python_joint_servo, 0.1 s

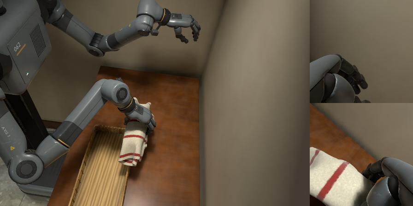R joints 31 38 -42 119 27 -91 55, 535 -97 133, -13 -1 -99, 99 7 -13, 74, tips 17 -1 124, 28 90 125, 6 88 125, -16 86 121. L joints 36 14 -9 104 -12 -78 26, 696 228 343, 48 15 -86, -86 -14 -50, 21, tips 16 -28 123, 25 -65 125, 6 -65 124, -14 -66 121. Torso joints 677. Base. Camera 609 -643 943, -2 64 -77, 99 12 8
right.servo_j([0.534, 0.670, -0.740, 2.076, 0.468, -1.584, 0.961])
right.gripper.move(0.074)
right.move_thumb(0.017, -0.001, 0.124)
right.move_index(0.028, 0.090, 0.125)
right.move_middle(0.006, 0.088, 0.125)
right.move_ring(-0.016, 0.086, 0.121)
left.servo_j([0.634, 0.238, -0.152, 1.821, -0.209, -1.358, 0.450])
left.gripper.move(0.021)
left.move_thumb(0.016, -0.028, 0.123)
left.move_index(0.025, -0.065, 0.125)
left.move_middle(0.006, -0.065, 0.124)
left.move_ring(-0.014, -0.066, 0.121)
torso.move(0.677)
base.move(0.000, 0.000, 0.000)

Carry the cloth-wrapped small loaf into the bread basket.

right.servo_j([0.474, 0.757, -0.686, 2.147, 0.523, -1.574, 0.930])
right.gripper.move(0.059)
right.move_thumb(0.017, 0.007, 0.125)
right.move_index(0.027, 0.087, 0.126)
right.move_middle(0.006, 0.083, 0.124)
right.move_ring(-0.016, 0.084, 0.121)
left.servo_j([0.637, 0.238, -0.152, 1.822, -0.209, -1.361, 0.450])
left.move_thumb(0.017, -0.028, 0.123)
left.move_ring(-0.014, -0.065, 0.121)
torso.move(0.676)
